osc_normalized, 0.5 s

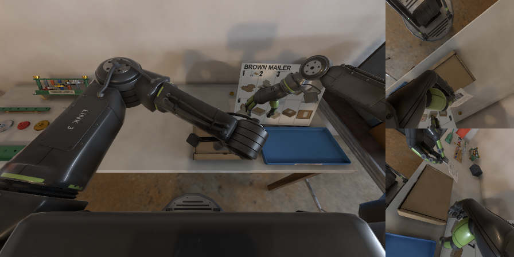R 465 -285 872, -4 -13 -99, 26 96 -14, 60, tips 15 10 125, 22 84 125, 4 85 125, -13 84 121, -27 87 109. L 373 -84 909, 94 4 -33, 33 2 94, 0, tips 14 -41 123, 20 -51 125, 2 -51 125, -12 -47 122, -27 -49 109. Base. Head 0 55. Camera 94 -3 1296, 57 0 -82, 0 -100 0

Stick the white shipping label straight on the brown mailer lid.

[0.000, 0.000, 0.000, 0.000, 0.000, 0.000, -0.24, 0.000, 0.000, 0.000, 0.000, 0.000, 0.000, 0.000, 0.000, 0.000, 0.000, 0.000, 0.000, 0.000, 0.000, 0.000, -0.044, -0.286, -0.030, 0.010, 0.016, -0.052, 1.00, -0.008, 0.003, 0.001, 0.000, 0.000, 0.000, 0.000, 0.000, 0.000, 0.000, 0.000, 0.000, 0.000, 0.000, 0.000, 0.000, 0.000, 0.000, 0.000, 0.000]
